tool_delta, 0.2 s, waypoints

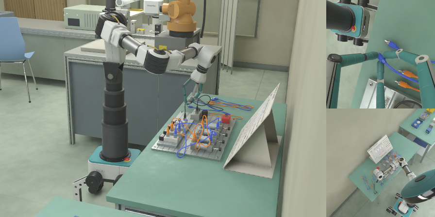R 155 746 2063, -30 94 17, 80 34 -48, 11, tips 0 -12 198, 10 6 199, -10 5 199. Base. Camera 787, 1 36 93, 100 -3 0

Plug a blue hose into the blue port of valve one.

R491495473500500500489t500502500i494496498m506497498 B500500500
